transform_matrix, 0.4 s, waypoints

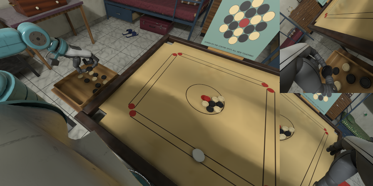R 526 -211 871, 0 0 -100, 100 0 0, 96, tips 15 -12 123, 21 106 124, 4 106 125. L 365 502 768, 0 -1 -100, -99 10 0, 15, tips 17 -26 107, 17 -66 108, 6 -45 64. Camera 221 49 1145, 44 40 -81, 67 -74 0
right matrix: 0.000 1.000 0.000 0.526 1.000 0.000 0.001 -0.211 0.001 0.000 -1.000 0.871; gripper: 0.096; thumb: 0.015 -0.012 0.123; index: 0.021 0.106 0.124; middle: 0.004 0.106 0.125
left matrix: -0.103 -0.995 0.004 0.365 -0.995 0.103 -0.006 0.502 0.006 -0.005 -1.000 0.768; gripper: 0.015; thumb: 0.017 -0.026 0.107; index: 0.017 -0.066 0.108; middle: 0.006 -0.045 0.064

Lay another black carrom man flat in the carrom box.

right matrix: 0.000 1.000 0.000 0.526 1.000 0.000 0.000 -0.212 0.000 0.000 -1.000 0.870
left matrix: -0.056 -0.998 -0.005 0.316 -0.998 0.056 0.002 0.578 -0.002 0.005 -1.000 0.738; gripper: 0.000; thumb: 0.017 -0.028 0.105; index: 0.018 -0.062 0.106
